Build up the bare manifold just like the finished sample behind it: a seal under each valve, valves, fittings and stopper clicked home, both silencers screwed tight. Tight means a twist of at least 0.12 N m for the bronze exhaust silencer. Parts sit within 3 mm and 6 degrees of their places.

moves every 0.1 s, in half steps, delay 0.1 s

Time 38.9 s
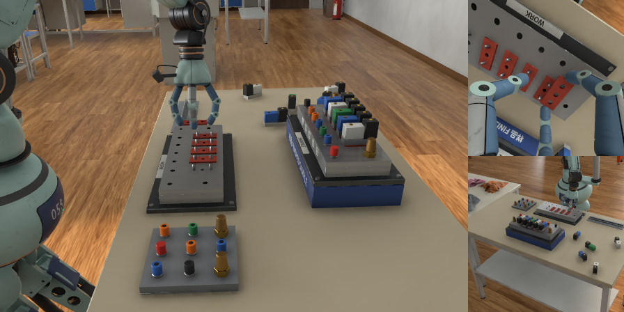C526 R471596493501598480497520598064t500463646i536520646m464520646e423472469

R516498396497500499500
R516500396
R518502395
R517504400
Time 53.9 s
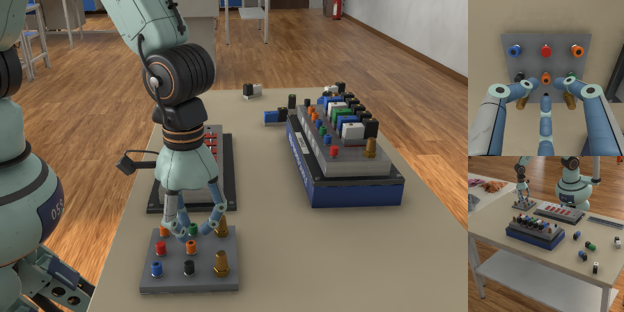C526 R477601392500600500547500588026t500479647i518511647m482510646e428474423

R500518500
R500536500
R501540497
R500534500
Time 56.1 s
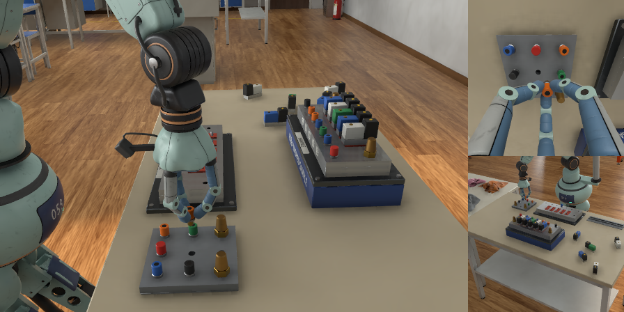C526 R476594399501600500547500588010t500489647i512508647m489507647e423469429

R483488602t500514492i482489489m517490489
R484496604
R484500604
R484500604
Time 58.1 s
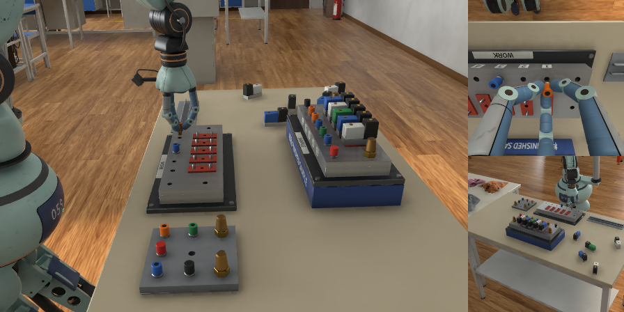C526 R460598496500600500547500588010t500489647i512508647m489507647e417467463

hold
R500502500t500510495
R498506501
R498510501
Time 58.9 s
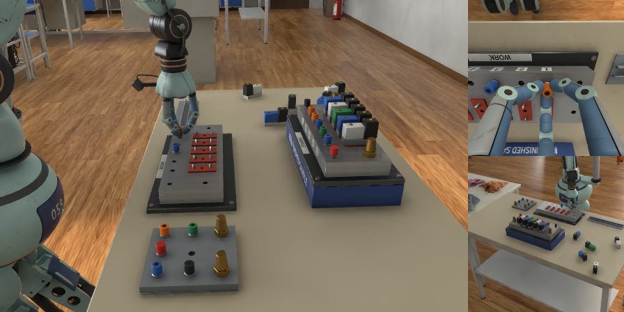C526 R460601496500600500547500588010t500488647i513507646m489507646e419468464

R500514500
R500510500502500499500t500511495i486493493m513492493
R500506500t500512494i484492492m514492492
R500502500t500514493i483491490m516491490
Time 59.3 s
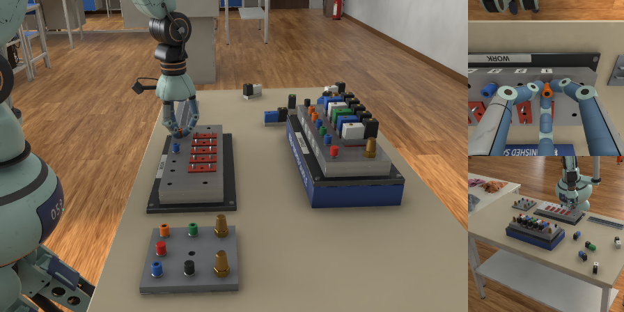C526 R460602496500600501547499588010t500488646i512507646m489506646e420469465

R500496500i482490489m517490489
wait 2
Rt500511495i486492493m513492493
Rt500504499i495497498m505497498
R500494500t500499500i501500500m499501500
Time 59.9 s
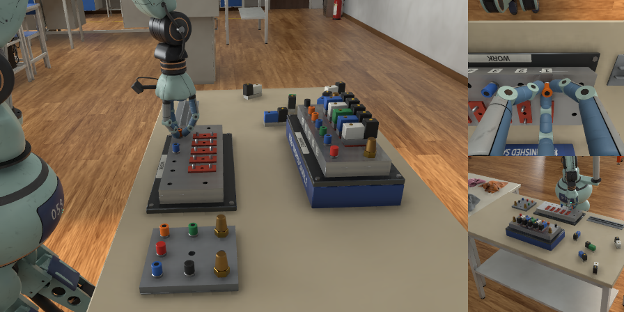C526 R460602496500600501547499588010t500488647i513507646m488507646e420468465

R501486497t500497500i503502500m497501500
R501472487t500495499i504502499m496502499
R502462467t500491499i506504499m494503499
R502468432t500493500i505503499m496503500
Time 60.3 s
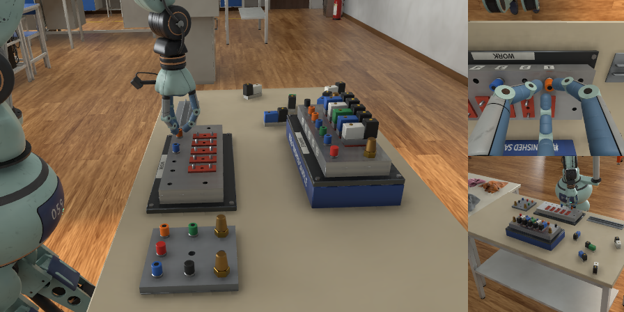C526 R460597494500600501547499588018t500484647i517509647m485508646e418467463

R504480405t500496500i501501500
R504490394498500501500
R505496390
R503500386
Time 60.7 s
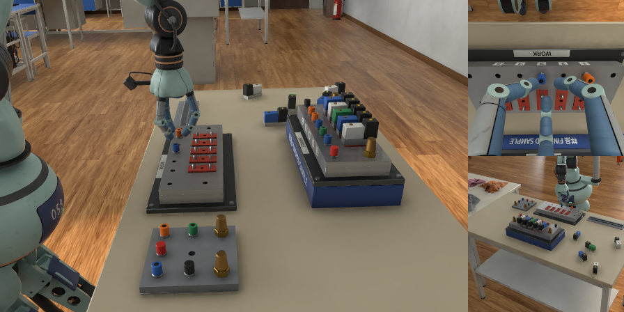C526 R461593473500600501547499588027t500479647i519511646m482510646e412463454

R504500384
R506500387
R504502388
R504502388
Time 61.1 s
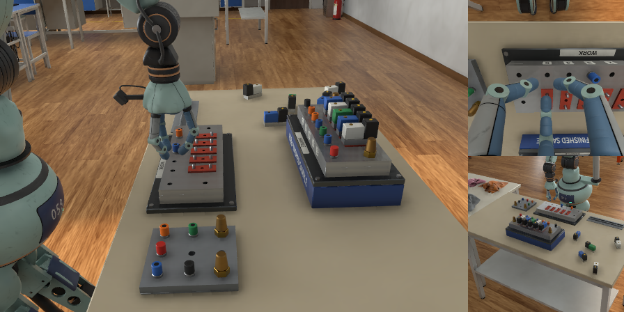C526 R462593448500600501547499588026t500479647i518511646m482510646e410461447

R505500386
R505500386
R505502386
R505502386
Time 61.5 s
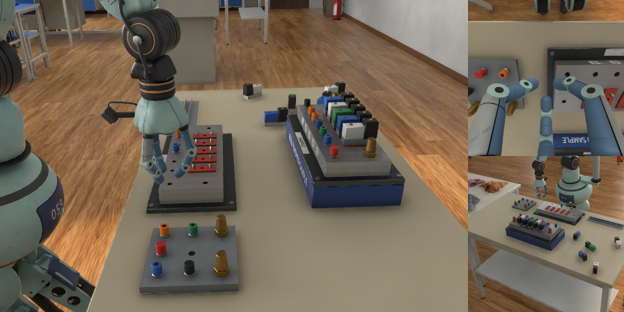C526 R463593424500600501547499588026t500479647i518511646m482510646e412462440

R506504387
R505510390
R505516401
R503530428
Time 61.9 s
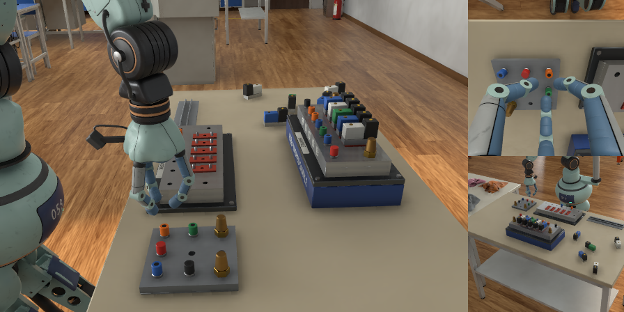C526 R464595399500600501547499588026t500479647i518511646m482510646e416465431

R500538459
R501526482
hold
hold
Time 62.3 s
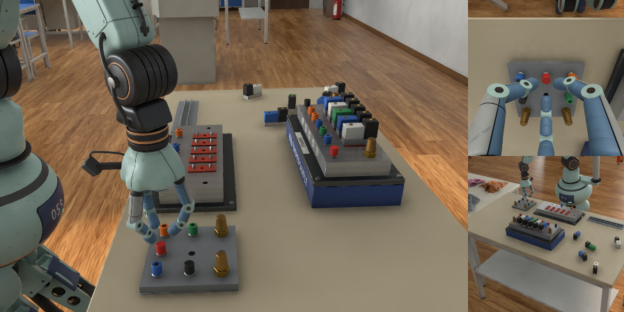C526 R465600391500600501547499588026t500479647i518511646m482510646e422469424

hold
R500518500
R500536500
R502540499
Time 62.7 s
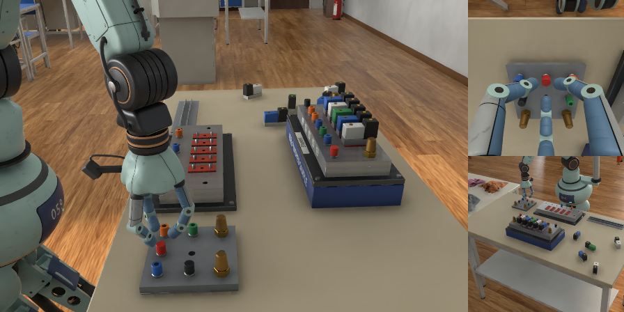C526 R465603391500600500547500588026t500479647i518511646m482510646e423470424

R500534500
R498520501
hold
R500500500
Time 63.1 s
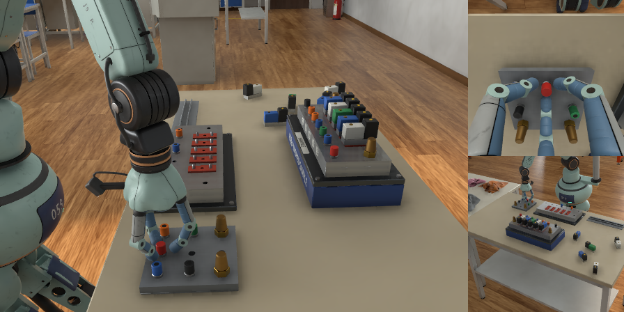C526 R465609391500600500547500588026t500479647i518511646m482510646e427474421

hold
Rt500505500i497498500m503498500
hold
Rt500505500i496498500m504498500
Rt500505500i496498500m504498500
Rt500505500i496498500m504498500
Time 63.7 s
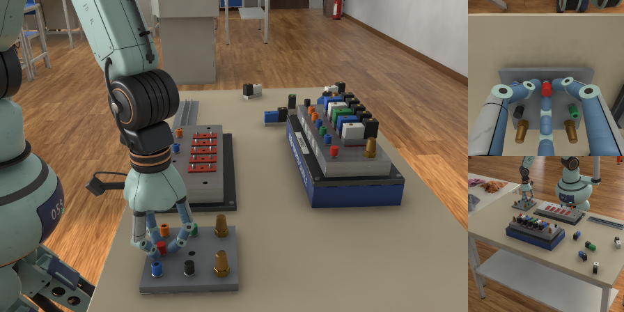C526 R465609391500600500547500588019t500483647i516509646m485509646e427474421

Rt500505500i496498500m504498500
R500496500t500501500i500499500m504497500
R500480500t500504498i496497498m504497498
R500462506t500509495i489493493m510494493
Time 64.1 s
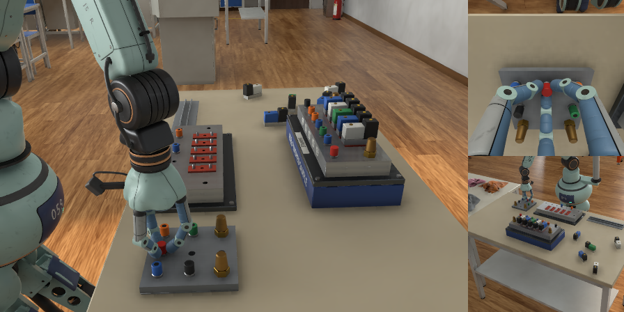C526 R465609391500600500547500588013t500487647i513508647m488508647e427473421

R499446529t500513493i484491490m514492490
R497444557t500510495i487493493m511493493
R495458584t500510495
R495476604t500511494i486492492m513492492
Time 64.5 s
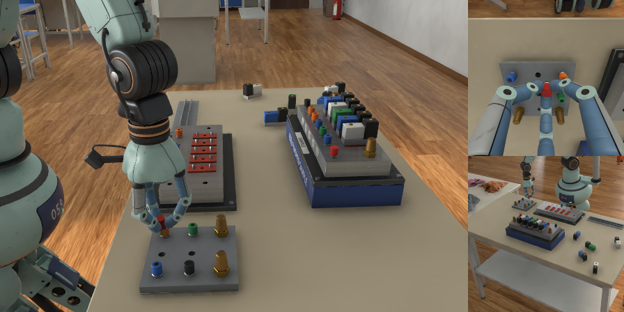C526 R464598398500600500547500588010t500488646i512507646m489507646e420467428

R493490611501500502500t500513493i484490490m515491491
R493498609
R494502606
R496506595
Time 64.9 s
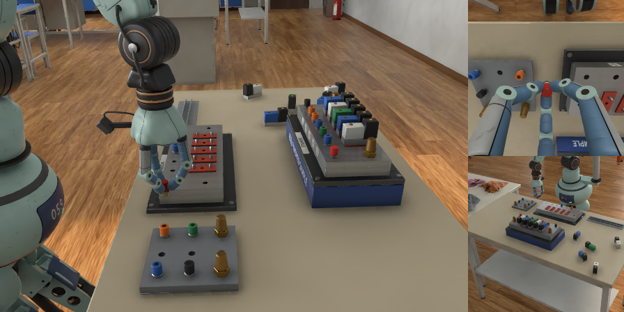C526 R463595421500600499547501588010t500488646i512507646m489507646e413463439

R496512571
R497518545
R500514522
hold
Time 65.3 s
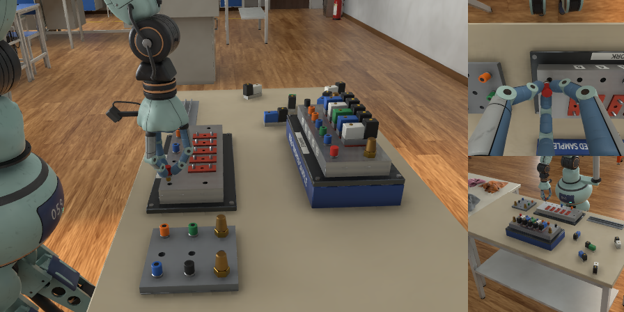C526 R462597437500600499547501588010t500488646i512507646m489507646e414463443

hold
hold
R500502500
R499506498
